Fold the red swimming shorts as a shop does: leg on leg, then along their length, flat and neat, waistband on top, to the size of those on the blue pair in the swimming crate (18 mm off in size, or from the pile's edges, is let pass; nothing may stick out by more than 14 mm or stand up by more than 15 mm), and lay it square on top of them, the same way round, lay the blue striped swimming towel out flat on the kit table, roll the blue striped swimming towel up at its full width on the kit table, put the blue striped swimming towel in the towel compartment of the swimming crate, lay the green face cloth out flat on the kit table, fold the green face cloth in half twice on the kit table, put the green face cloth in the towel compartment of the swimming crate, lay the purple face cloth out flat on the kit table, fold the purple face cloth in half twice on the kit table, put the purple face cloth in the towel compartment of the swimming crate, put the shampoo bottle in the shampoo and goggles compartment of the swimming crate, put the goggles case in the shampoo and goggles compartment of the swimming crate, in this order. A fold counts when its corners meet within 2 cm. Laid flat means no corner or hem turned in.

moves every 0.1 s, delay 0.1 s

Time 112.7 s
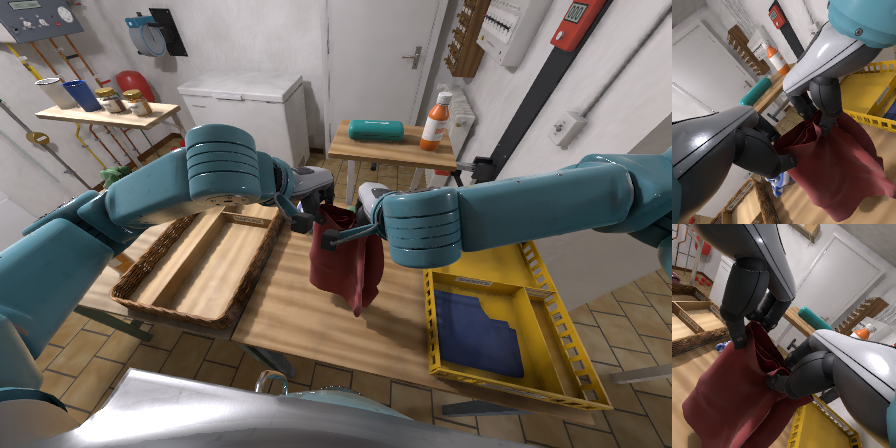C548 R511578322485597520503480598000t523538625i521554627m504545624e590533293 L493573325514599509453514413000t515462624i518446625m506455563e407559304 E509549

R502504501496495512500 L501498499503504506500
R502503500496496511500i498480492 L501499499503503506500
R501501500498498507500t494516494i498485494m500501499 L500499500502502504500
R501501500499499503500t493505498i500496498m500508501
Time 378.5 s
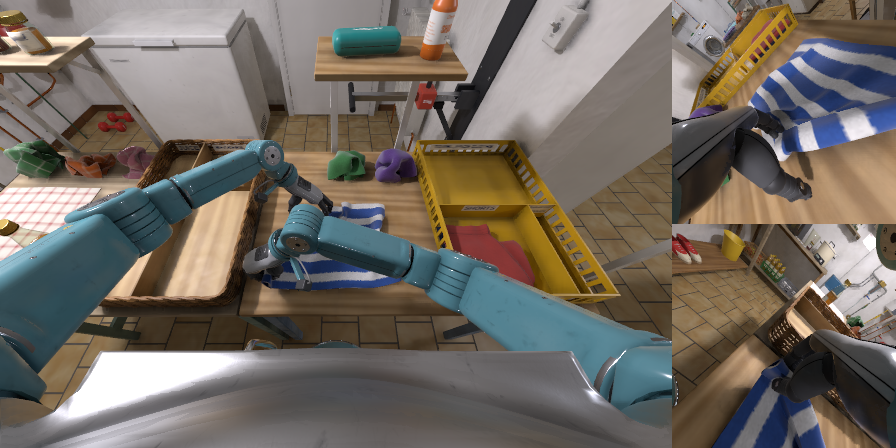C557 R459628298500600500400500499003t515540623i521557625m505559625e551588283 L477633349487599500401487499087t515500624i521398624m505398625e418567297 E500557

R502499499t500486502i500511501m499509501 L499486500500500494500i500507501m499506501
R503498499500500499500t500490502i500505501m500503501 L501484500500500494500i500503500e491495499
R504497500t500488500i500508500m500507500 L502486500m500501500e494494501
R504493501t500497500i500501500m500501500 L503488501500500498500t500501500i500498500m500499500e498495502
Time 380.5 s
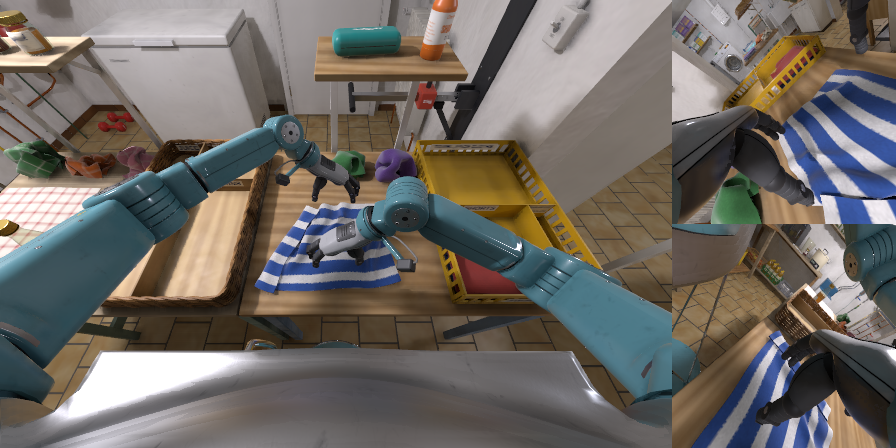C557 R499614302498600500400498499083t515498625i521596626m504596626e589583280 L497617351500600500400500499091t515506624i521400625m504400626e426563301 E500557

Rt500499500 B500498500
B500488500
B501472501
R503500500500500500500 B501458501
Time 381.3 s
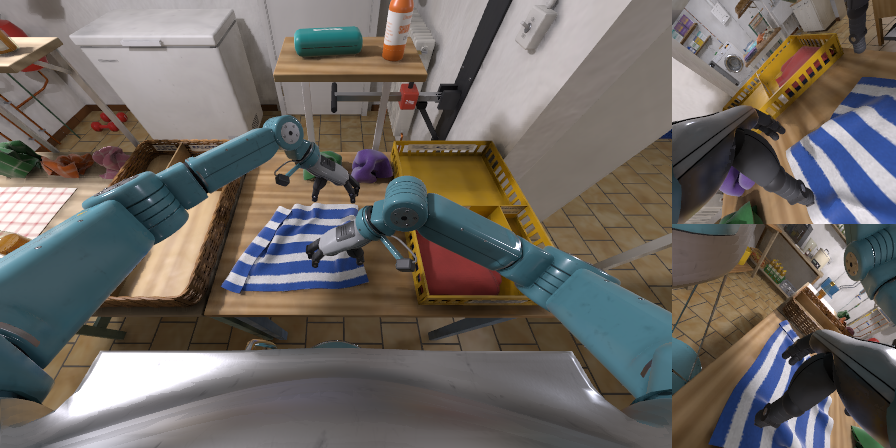C557 R499614302499600500400499499086t515496625i521597626m504597626e586583281 L497617351500600501400500499091t515506624i521400625m504400626e423563301 E500557

hold
hold
hold
hold
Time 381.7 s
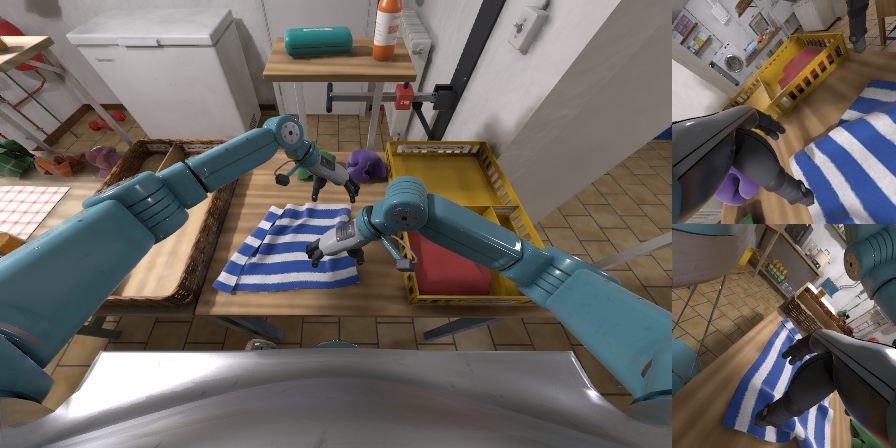C557 R500614302499600500400499499086t515496625i521597626m504597626e590583281 L497617351500600501400500499091t515506624i521400625m504400626e426563301 E500557

hold
hold
hold
R501515502500497500500m500501500 L502512504t500499500i500501500m500501500
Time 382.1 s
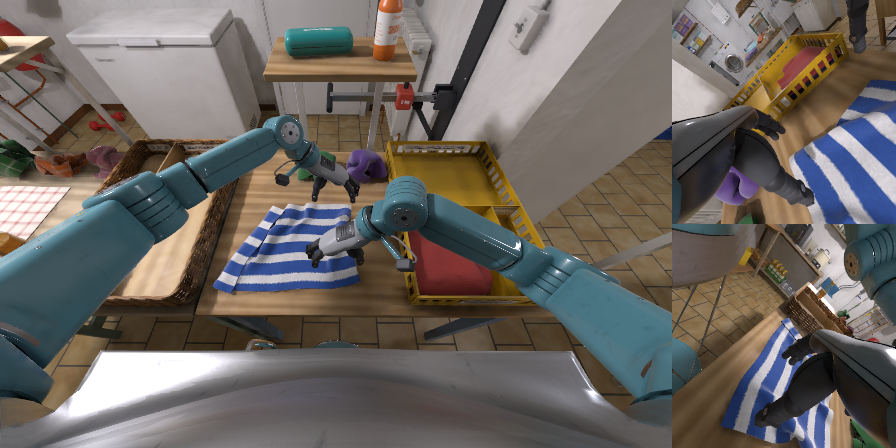C557 R499614302499600500400499499086t515496625i521597626m504597626e589583281 L497617351500600501400500499091t515506624i521400625m504400626e426563301 E500557

R502529503500494500500t500499500i500501500 L503524508i500502500
R503534503500492500500 L504529509500500501500t500495501i500503501
R502530503500492500500t500499500i500501500m500501500 L503526509500500501500t500498500i500501500m500501500
R501525502500493499500t500499500 L502521506t500497501i500502501
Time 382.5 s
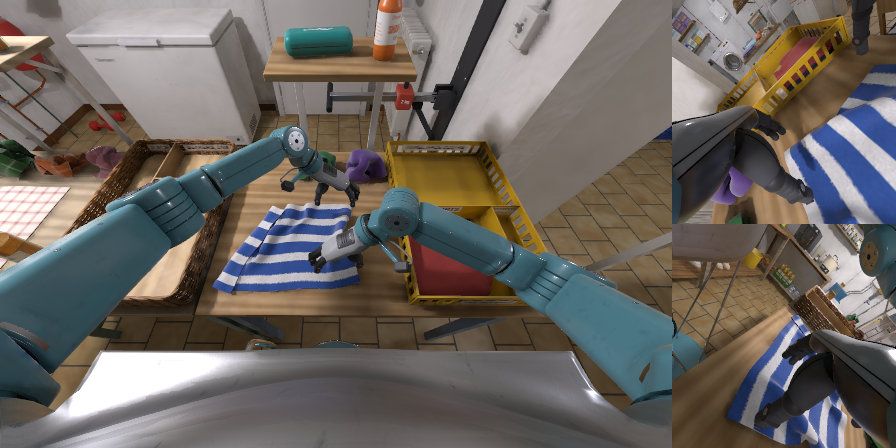C557 R500627304499600500401499489088t515495624i522599626m504598626e588585279 L498627354500600500400500499086t515503625i521403626m504401626e434566300 E500557

R500520501500493499500 L502517504t500493501i500506501m500502500
R500515500 L501513502t500501500i500500499m500501500
R500511500 L500511500500500501500t500498500i500501500m500501500
R500509500 L500509500t500492500i500504500m500503500
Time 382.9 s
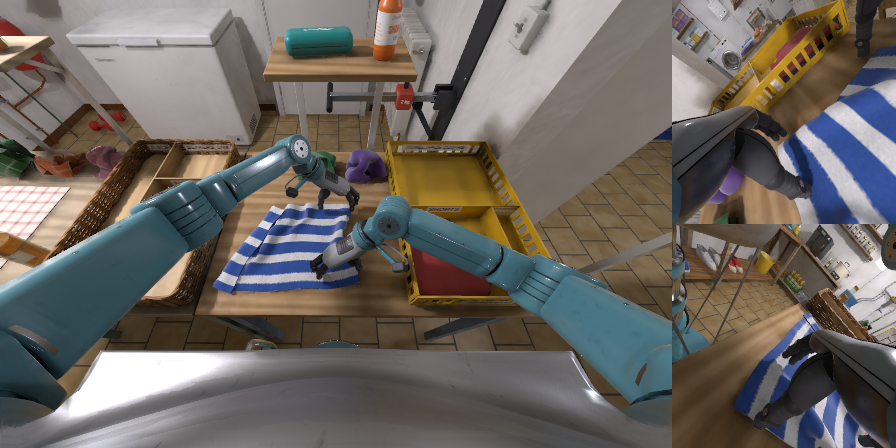C557 R500633304500600499402500483089t515494624i522599626m504598626e587586278 L498633355500600500400500499081t515500625i521405626m504403626e439567300 E500557

R500508500 L500508500t500503499i500498500m500500499
R500506500 L500506500m500499500
R500503500 L500504500
R500502500 L500502500
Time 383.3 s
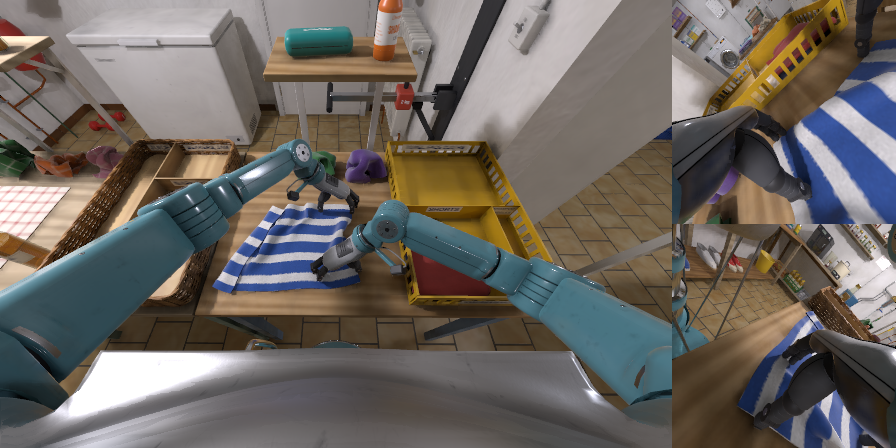C557 R500636304500600500402500483089t515494624i522599626m504598626e586587278 L498636355499600500400499499084t515502625i521404626m504403625e441568300 E500557

hold
Rm500501500
Ri499500500 Li500499499
R500501500500500500500t501503500i499498500m500498500 Lt500497500i500501500m500502500
R500502500500500501500t500505500i500496500m500496500 L499502500500500501500t500495500i500504500m500505500
R499502500t500507500i500493500m500493500 L498502500500500502500i500505500m500507500
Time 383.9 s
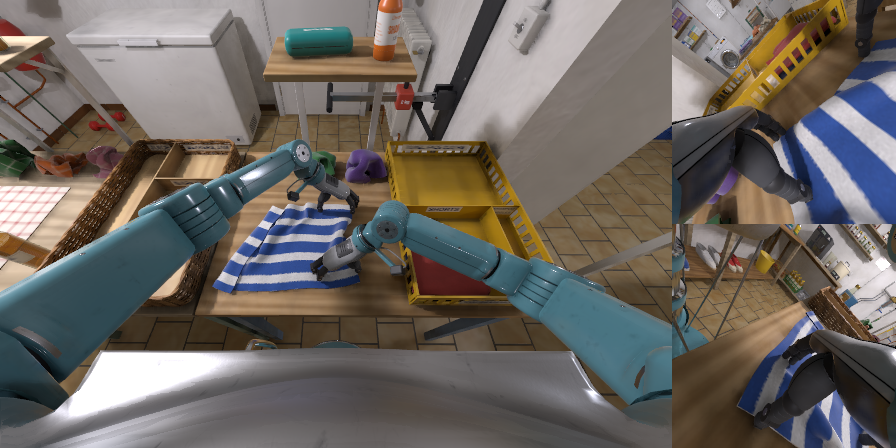C557 R500636304499600500402499483087t515496624i521598626m504598626e586587278 L498636355499600500400499499083t515502624i521404625m504403625e441568300 E500557

R498502500500500501500t500505500i500491500m500495500 L497502500t500495500i500505500m500505500
R496502499t500507500i500494500m500494500 L495502500t500493500i500507500m500507500
R495501499500501500500t500511500i500491500m500490500 L493502500t500490500i500511500m500511500
R494501498t500512500i500494500m500493500 L493502500t501485500i500510500m500506500
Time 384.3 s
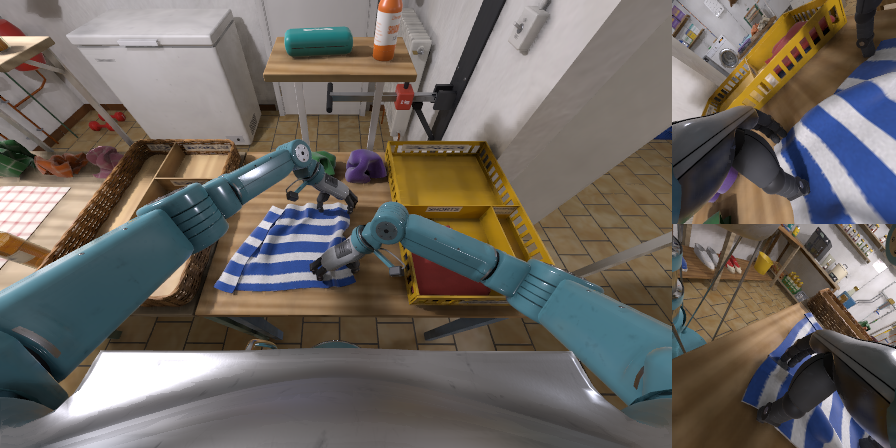C557 R499636304498600500401498483070t515504624i521588626m504589625e585588277 L497636355498600500400498499065t515493624i521413625m504412625e440568300 E500557

R494502498500501500500t500512500i500490500m500490500 L494502500500500502500t502469495i499520498m500511499
R494501499499502501500t500510500i500494500 L494502500t503457487i499529494m500516497
R495501499499502501500t500509500i500491500m500490500 L493502500t503463487i500527494m500519497
R495501498500502500500t500504500 L493501501t503476490i500521494m500517497
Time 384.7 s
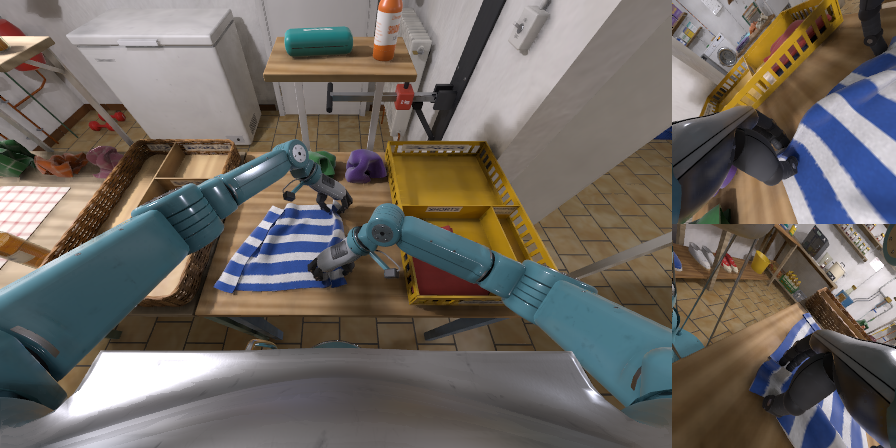C557 R496636303497600499401497485049t515516624i521579626m504580625e584588277 L495637355496600500400496499010t517458618i520437622m504427623e439568299 E500557

R495501498500503500500t500507500i500490500m500490500 L495500501500500501500t502483493i500517495m500513498
R495501498500503501500t500510500 L495500500500500502500t502483492i499519493m501510498
R495501498500503501500t500510500i500494500m500493500 L495501500t502480490i499521492m501509498
R494501499500504501500t500504500i500494500m500495500 L494501500500500502500t501481491i499521492
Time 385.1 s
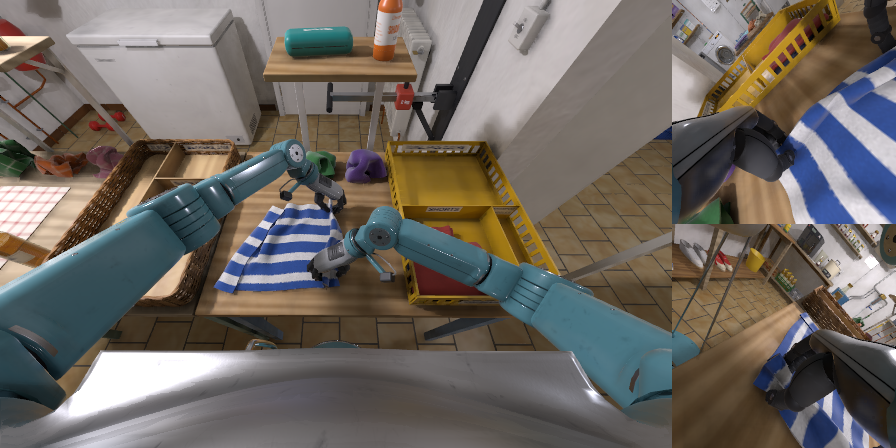C557 R494636302496600500401496489030t515525624i521570626m504570625e583589276 L492636355495600500400495499002t518455618i521437623m504439622e437568299 E500557

R494501498500505501500t500504500i500494500m500495500 L494501500500500502500t501484493i500520493m500507498
R495501498500506502500t501507498i500495499m501498499 L494501500500500502500t500488496i500517495m500506499
R496501499t503523492i500487495m501493497 Lt499492498i499514496m500504499
Rt504533486i499480492m501489496 Lt498497500i498511497m500503500
